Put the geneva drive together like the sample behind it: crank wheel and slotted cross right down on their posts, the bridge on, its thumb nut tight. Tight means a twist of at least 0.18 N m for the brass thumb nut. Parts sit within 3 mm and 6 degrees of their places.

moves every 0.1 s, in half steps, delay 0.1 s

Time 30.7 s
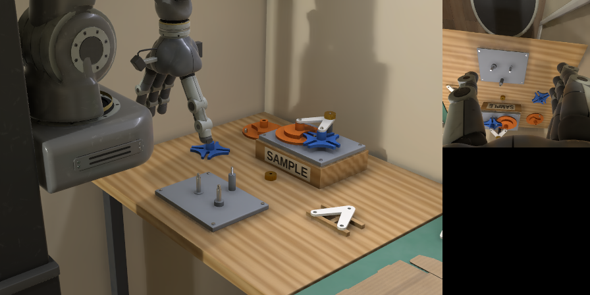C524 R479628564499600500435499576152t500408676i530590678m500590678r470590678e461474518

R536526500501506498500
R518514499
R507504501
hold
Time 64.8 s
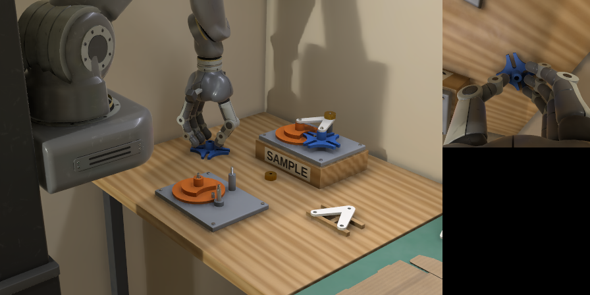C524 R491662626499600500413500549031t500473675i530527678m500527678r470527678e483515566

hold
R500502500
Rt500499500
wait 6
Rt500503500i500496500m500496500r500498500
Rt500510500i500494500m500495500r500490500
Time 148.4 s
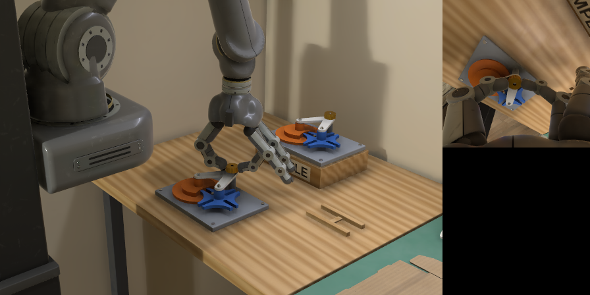C524 R505655569497600498596503471022t500474657i530618662m500519660r470620661e479495548

R500502497500536500500
R498502499500536500500
R500500500500536500500
R500500500500538500500
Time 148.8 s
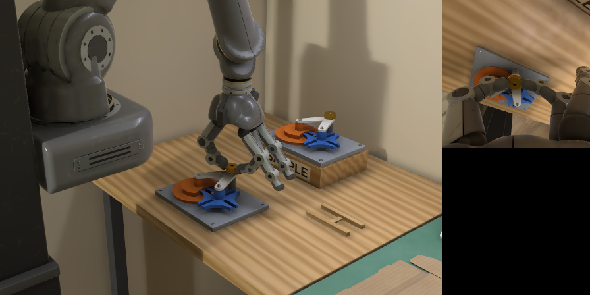C524 R505656569496600499585503448022t500474657i530618662m500519660r470620661e477495549

R498500499500538500500
R498500499500536500500
R500502500500536500500
R500502500500536500500
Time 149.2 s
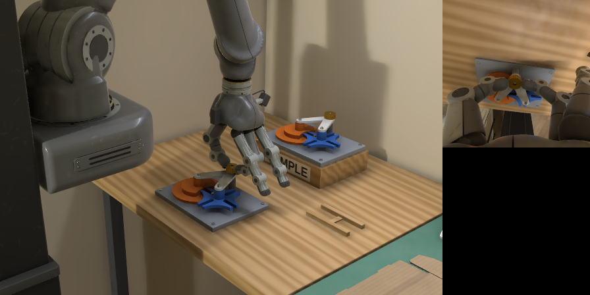C524 R505655569496600500566503425022t500474657i530618662m500519660r470620661e476495550

R500500500501536498500
R500502500500536500500
R498502499500536500500
R498502499500536500500
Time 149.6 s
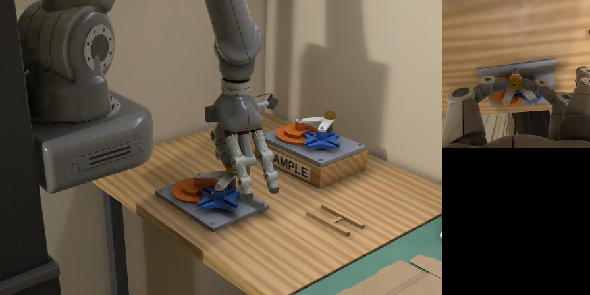C524 R505656569496600502539503408022t500474657i530618662m500519660r470620661e473495552

R498500499500536500500
R498500499500534500500
R500502500500528500500
R500502500498520499500
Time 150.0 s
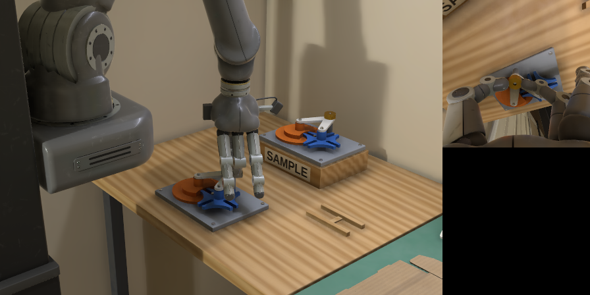C524 R505655569497600503513503401022t500474657i530618662m500519660r470620661e471495553

R500500500498510499500
R500500500500502500500
hold
hold
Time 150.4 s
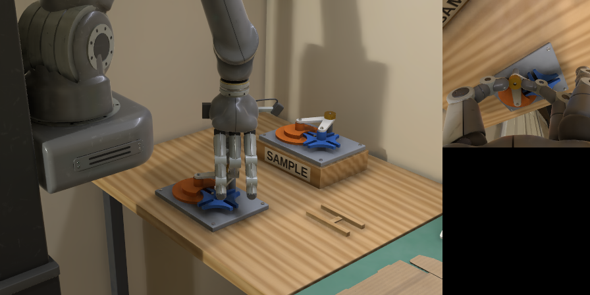C524 R505655569498600503506503400022t500474657i530618662m500519660r470620661e470495553

hold
hold
hold
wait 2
R500502500500508500500
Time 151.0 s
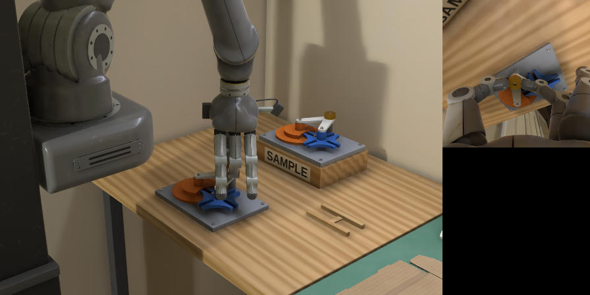C524 R505655569498600503506503400022t500474657i530618662m500519660r470620661e470495553

R500502500500518500500
R500502500500528500500
R500502500500534500500
R500500500500536500500
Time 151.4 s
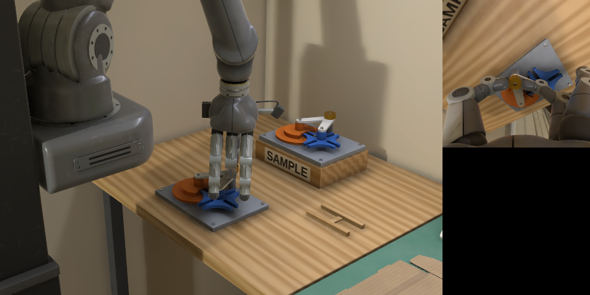C524 R504656569498600503490503401022t500474657i530618662m500519660r470620661e469496554

R500500500500538500500
R499502502500538500500
R500502500500538500500
R497500500500538500500
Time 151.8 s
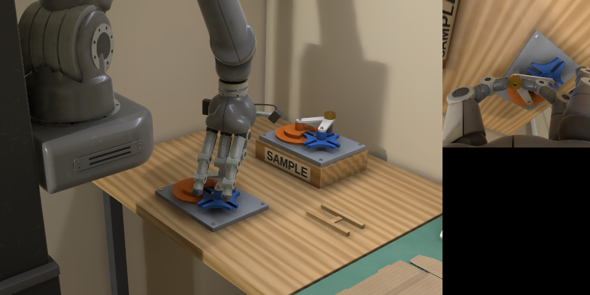C524 R504656569499600504459503409022t500474657i530618662m500519660r470620661e466496557

R497500500500536500500
R499502502500536500500
R500502500500538500500
R497500500500536500500
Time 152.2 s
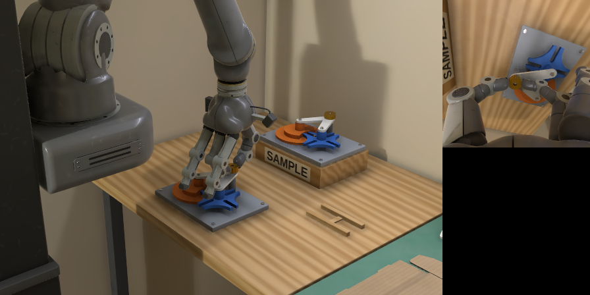C524 R504656569500600504434503425022t500474657i530618662m500519660r470620661e462497559

R499500502500536500500
R500500500500536500500
R498500499500536500500
R498502499500536500500
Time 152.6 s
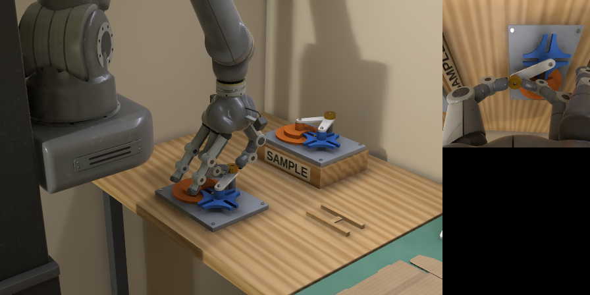C524 R504655569501600504418503444022t500474657i530618662m500519660r470620661e459498561

R500500500500538500500
R499500502499538502500
R499500502500536500500
R500500500498536499500
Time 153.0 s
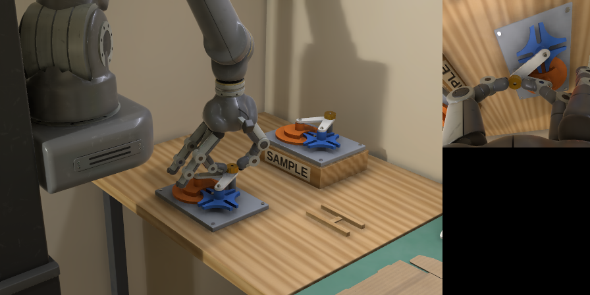C524 R504655569501600503405502470022t500474657i530618662m500519660r470620661e455500564

R500502500500536500500
R499502502500536500500
R500500500500536500500
R500500500500528500500
